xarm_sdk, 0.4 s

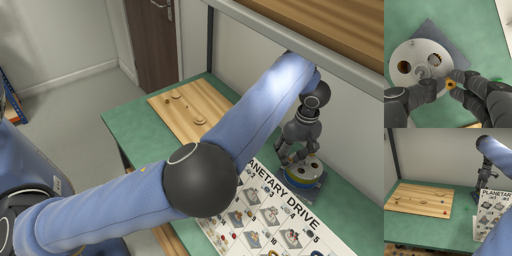R 850 -391 110, 0 0 -100, -91 40 0, 5, tips 0 -15 176, 15 12 178, -15 13 177. Base. Camera 293 -747 844, 34 62 -71, 87 -49 -2
arm.set_servo_cartesian([850.0, -391.0, 110.4, -179.8, -0.1, -113.9])
arm.set_gripper_position(27)
arm.move_thumb(0.0, -14.8, 175.9)
arm.move_index(15.2, 11.6, 177.5)
arm.move_middle(-15.2, 13.5, 177.2)
base.move(0.0, 0.0, 0.0)

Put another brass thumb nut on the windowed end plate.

arm.set_servo_cartesian([847.6, -392.4, 109.5, -180.0, 0.0, -159.2])
arm.set_gripper_position(0)
arm.move_thumb(0.0, -4.0, 171.4)
arm.move_index(15.2, 3.3, 174.0)
arm.move_middle(-15.2, 4.1, 173.5)
